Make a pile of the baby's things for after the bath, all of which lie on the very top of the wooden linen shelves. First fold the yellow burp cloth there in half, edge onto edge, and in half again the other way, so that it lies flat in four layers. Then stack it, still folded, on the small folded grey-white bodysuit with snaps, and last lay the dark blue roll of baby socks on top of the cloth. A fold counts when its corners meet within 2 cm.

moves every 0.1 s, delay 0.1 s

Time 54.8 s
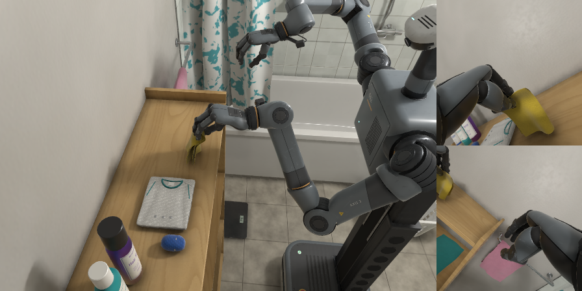C545 R527648499458591496410458493025t517526624i525567624m506568624r486568621e635630561 L488652416427568496568573504001t516465625i524448625m506447625r487451622e578709380

hold
hold
hold
hold
hold
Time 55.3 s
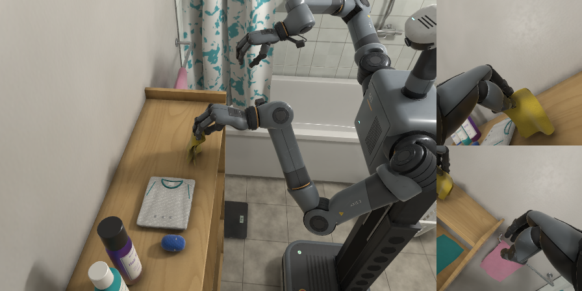C545 R527648499458591496410458493025t517526624i525567624m506568624r486568621e635630561 L488652416427568496568573504001t516465625i524448625m506447625r487451622e578709380

hold
hold
hold
hold
hold
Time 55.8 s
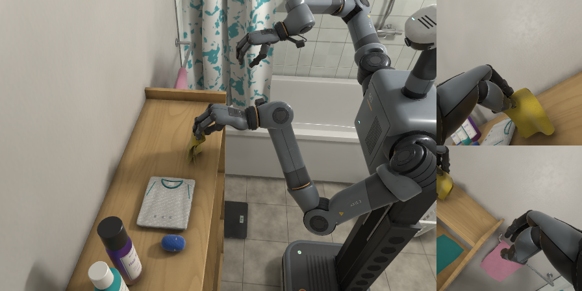C545 R527648499458591496410458493025t517526624i525567624m506568624r486568621e635630561 L488652416427568496568573504001t516465625i524448625m506447625r487451622e578709380

hold
hold
hold
hold
hold
